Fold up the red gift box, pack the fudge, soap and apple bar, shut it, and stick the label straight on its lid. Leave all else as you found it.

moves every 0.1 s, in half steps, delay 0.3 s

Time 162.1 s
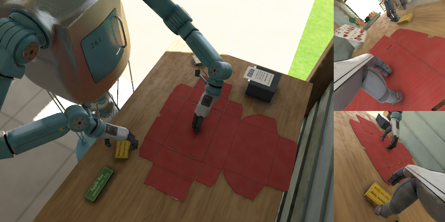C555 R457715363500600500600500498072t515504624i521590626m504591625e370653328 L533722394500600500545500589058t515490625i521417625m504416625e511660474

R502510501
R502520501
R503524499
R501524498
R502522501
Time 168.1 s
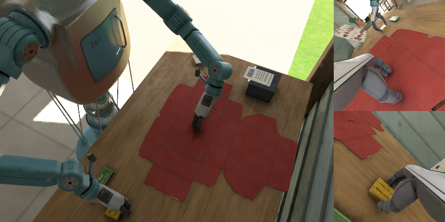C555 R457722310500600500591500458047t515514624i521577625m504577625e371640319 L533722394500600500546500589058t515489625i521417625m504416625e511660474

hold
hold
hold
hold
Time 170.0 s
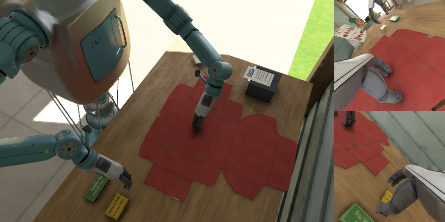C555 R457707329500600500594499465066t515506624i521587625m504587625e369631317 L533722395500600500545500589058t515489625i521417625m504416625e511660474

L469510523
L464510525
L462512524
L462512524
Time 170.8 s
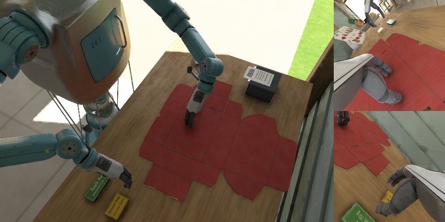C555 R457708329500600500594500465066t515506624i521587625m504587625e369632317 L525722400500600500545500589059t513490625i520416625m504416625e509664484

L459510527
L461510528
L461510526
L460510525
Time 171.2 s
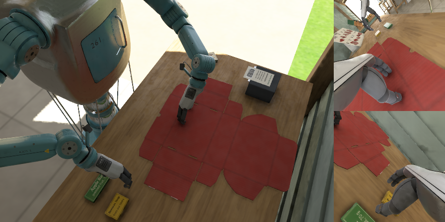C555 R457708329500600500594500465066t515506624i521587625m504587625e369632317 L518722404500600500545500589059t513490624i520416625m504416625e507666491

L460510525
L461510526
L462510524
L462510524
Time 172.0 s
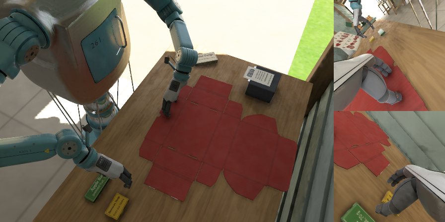C555 R457708329500600500594500465066t515506624i521587625m504587625e369632317 L503722413500600500545500589059t513490624i521416625m504416625e502668503

L466510526
L478510519
hold
hold
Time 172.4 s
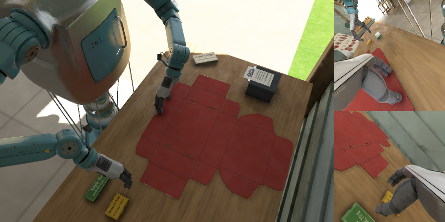C555 R457708329500600500594500465066t515506624i521587625m504587625e369632317 L495722418500600500545500589059t513490625i521416625m504416625e500669509

hold
R544502500500502500500t500506500i500495500m500495500e517570521 L509482504502494501500t503486499i500513500m500510500
R589504503500506500500e546622534 L526458505502488501500t504473496i500522498m500515499
R605502506500506500500i500495500m500495500e575616532 L549462507500482500500t503462490i500528494m500518497
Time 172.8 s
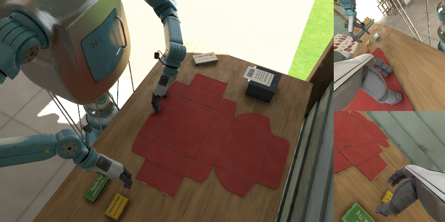C555 R457708329500600500594500465066t515506624i521587625m504587625e369632317 L493722420500600500545500589059t513490624i521416625m504416625e499669511

R599504504500504500500t500505500i500495500m500495500e585588526 L564486510499478502500t503466488i500524493m500515496
R591506504500504500500i500495500m500495500 L575498515499476502500t499510503i500496502m500500501
R586506504500506500500t500504500i500495500m500495500 L585498517500472500500t498516507i500493505m500500503
R580506504t500504500i500495500m500495500 L597498518501468498500t498514507m500499503
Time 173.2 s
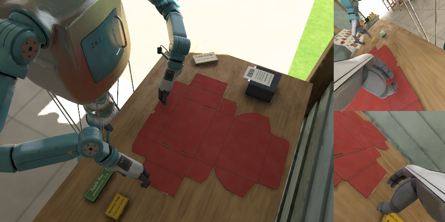C555 R474708330500600500592500462055t515512624i521582625m504582625e378651322 L501716421500600500536500593009t517460619i521440622m504432623e501666513

R573506505499504497500t500504500i500495500m500495500 L606502518498468499500t499502502i500502501m500503501
R566508504499504497500t500504500i500495500m500495500 L609502517500468500500t500496501i500505500m500505500
R561512502498504499500t500504500i500495500m500495500 L609502517501466498500t500494500i500506500m500505500
R555514499t500504500i500495500m500495500 L609500517501468498500i500505500m500505500
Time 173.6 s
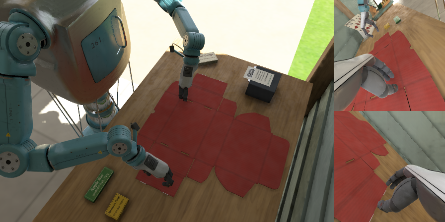C555 R493710331499600501591501459044t515517624i521576625m504576625e397663327 L520716425500600500515500599020t515470624i521436626m504434625e503663516

R552514502500502500500t500504500i500495500m500495500 L606498518501472498500t500496500m500505500
R546512501t500505500i500495500m500495500 L600498517499476497500t500496499i500504499m500501500
R539514501t500505500i500495500m500495500 L590502515498480499500t502482493i499513495m500506497
R533520500t500505500i500495500m500495500 L575502515500488500500t499500500i501500500m500502500
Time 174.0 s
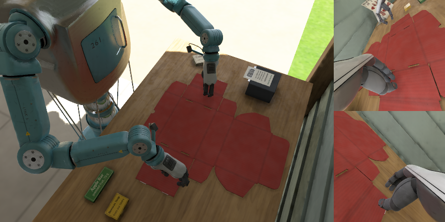C555 R506713331499600500590501457034t516521625i521570625m504570625e410667332 L544716429499600500491500600008t515464624i521442626m504440625e506661514

R529522500t500505500i500495500m500495500 L560502512501492498500t500496498i500503499m500503499
R520526500t499505500i500495500m500495500 L551514513501496498500t502489496i500508497m500503499
R513526500t499505500i500494500m500494500 L541524512t500504502i500498501m500500501
R506524501t500505500i500495500 L523526506t500506502
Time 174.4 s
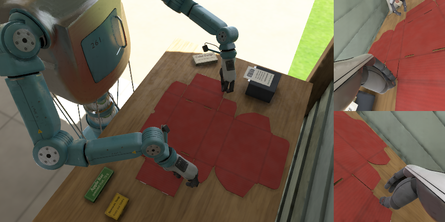C555 R514716331499600500590501456022t516526625i521564626m504564626e419668335 L563716432499600500478500598000t515458623i521446625m504444624e511659508

R502518501t500505500 L510524502
R500516500501502498500t500505500 L503520503
R502512501t500504499i500497499m500498499 L501516503i500499500
Rt501511496i499493497m500496498 L500510500
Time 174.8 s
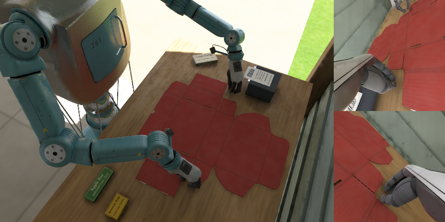C555 R517721331499600500590501456010t515532625i521557626m504557626e422669338 L570721434499600500477500597002t515461624i521445625m504444625e513658503

R500504500t500502500i500501500m500499500
Ri500502501m500501501
Rm500502501
Rt501500500i500499500m500501500 Lt500499500i500499500
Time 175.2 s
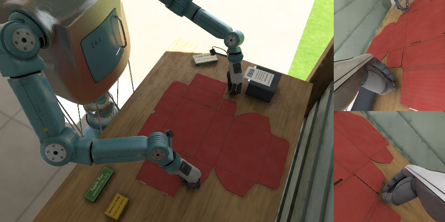C555 R517723332500600500590500456000t516540623i521552624m504555624e422670339 L570723435500600500477500597004t515463624i521444625m504444625e513659501

R497502505t501505498i500496498m500498499 L491508505m500499500
R493502510m500498499 L483508508
R491502516t500502500i500499500m500499500 L475508511
R488502516t500499500 L474508514t501501501
R485502519 L471508515t501502501
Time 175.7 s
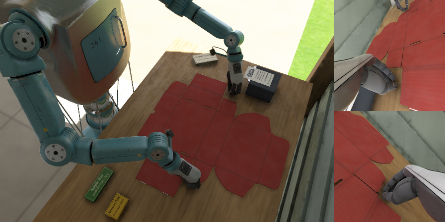C555 R517723332500600500590500455000t515540623i521554625m504556625e422670339 L570723435500600500477500597004t514462624i521444625m504444625e512659502

R482504520t500499500i500500499m500501500 L471508515
R479504521t500495502i500503501m500502501 L469508519
R477506520 L468508523t502504501
R475504521t500494502i500503501 L465508524
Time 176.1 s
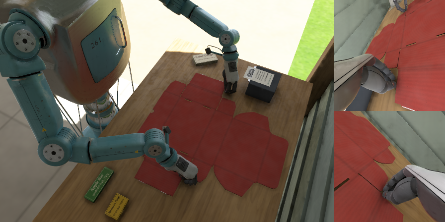C555 R514723335501600500590500455000t515542623i521554625m504555625e420671340 L565723437501600499477501597002t514460624i521444625m504443625e510660508

R470506522i500502500m500501500e475502497 L463506523t502505501
R466506522 L461508522
R461506522t499496501 L461508522t502505502
R459506523 L460506525
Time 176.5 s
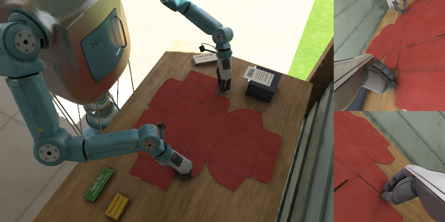C555 R510723340501600500590499455003t515538624i521557626m504556626e415673340 L559723441501600499477501597002t515461624i521444625m504443625e507661515

R456506524t499495501i500499500 L458506529i500500501
R455506526 L455506530t502505501
R453504527i500498500m500499500 L453506531i500501500
R450504528t500495501 L452506533
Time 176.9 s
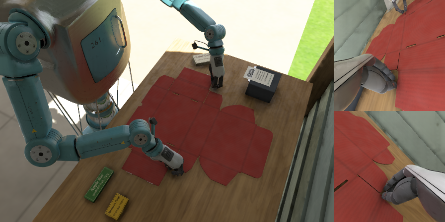C555 R502723344501600500590499456004t515539624i521558626m504557625e408673340 L551723445501600499477501597003t515462624i521443625m504443625e503660522

R447506529 L452506533e482478544
R444506527499500502500 L451506535
R444504527 L452504533
R463504518 L468504521t501504501
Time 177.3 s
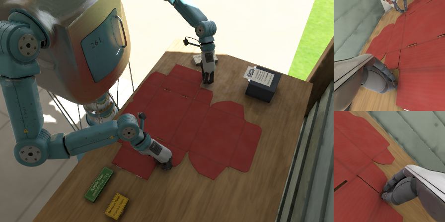C555 R493723350501600500590499456004t515537624i521557626m504556625e400674341 L542723451501600500477501597005t516463625i521444626m504443625e498657531

L488504508t500504501
hold
R498504499t500497501
Lt500503500
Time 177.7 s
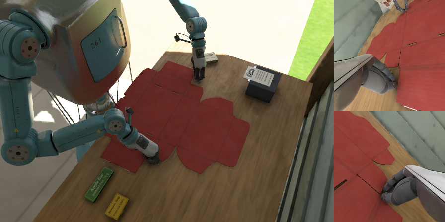C555 R482723355501600500590499456004t515537624i521556626m504556625e391674342 L534723457500600500477500597005t516463625i521444626m504443625e494653539

R500506500e503496495
R503506499 L500504500 B498500500
R504506495t500498501 L503504497t500502501 B497500500
R504506495 L506504496i500499500 B496501500
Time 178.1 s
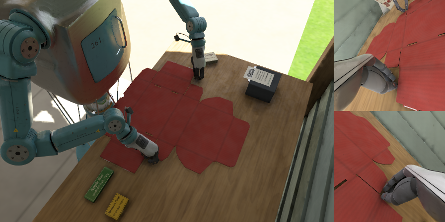C555 R482723355500600500590500456004t515537624i521556626m504556625e391674342 L534723457500600500477500597005t516464625i521444626m504443625e494652539

R507506494 L507504494t499501501 B495501500
R510506493 L509504495 B494501500
R510506492 L510506493t499501500 B494500500
R513506491 L513506491t499501500 B493500500
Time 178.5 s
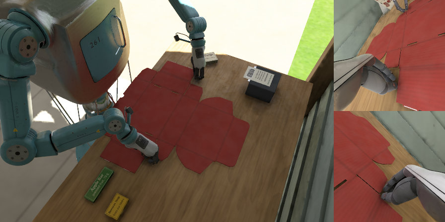C555 R482723355500600500590500456004t515537625i521556626m504556625e391673341 L534723457500600500477500597006t516464625i521444625m504443625e494653539

R517506488 L516506490 B491501500
R517506488t499498500 L518506490 B490502500
R519506487 L518506489t499499500 B489501500
R522506486 L521504488 B489501500
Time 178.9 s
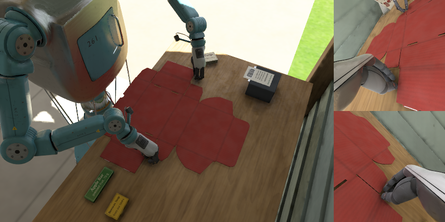C555 R482723355500600500590500456004t515537625i521556626m504556625e391673343 L534723457500600500477500597006t516465625i521443625m504443625e492654538

R523506484 L522504486 B488501500
R523506484t500499500 L523506484t498499500 B487502500
R524506482 L525506485 B487502500
R525506483 L526506486t498498499 B486501500
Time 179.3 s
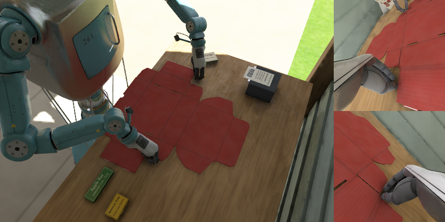C555 R482723355500600500590500456004t515537625i521556626m504556625e390673345 L534723457500600500477500597006t516464625i521443625m504443625e490656537

R528506482 L528506482 B485501500
R529506480 L528506482t497499499 B485502500
R529506480t500501500 L528504482 B485502500
R531506481t500501500 L531504481t498499500 B484502500
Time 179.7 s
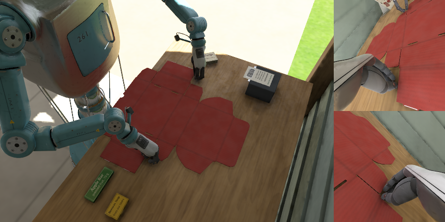C555 R482723355500600500590500456005t515536624i521556625m504556625e389673348 L534723457500600500477500597005t516463625i521443625m504443625e488658536

R530506478 L531504481 B484502500
R529506480 L531504481 B484501500
R532506479t500502500 L531504481 B484501500
R532506479t500503500 L529504480t499500500 B483502500
